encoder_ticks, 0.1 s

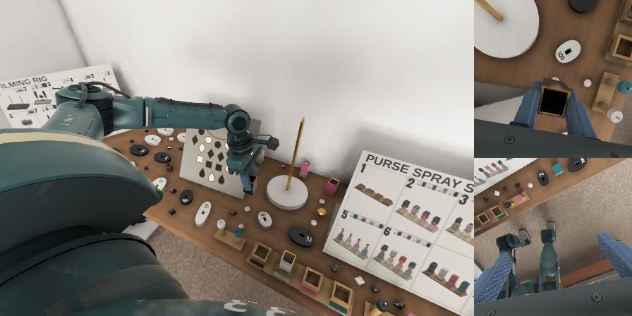R joints -21 136 35 116 -49 77 -137, 374 -243 412, 0 0 -100, 0 -100 0, 110. L joints 66 66 -84 96 90 -65 -48, 452 326 126, 6 -24 -97, -96 -26 0, 30. Torso joints 451. Base. Head 42 42. Camera 92 55 626, 55 50 -67, 67 -74 0
1810,3601,2441,3365,1493,2919,494,110,2794,2804,1095,3139,3067,1308,1501,30,451,0,0,2048,2526,2526

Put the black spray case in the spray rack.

1808,3603,2441,3364,1494,2919,494,110,2793,2804,1096,3138,3068,1308,1500,1,451,-1,-20,2031,2525,2526
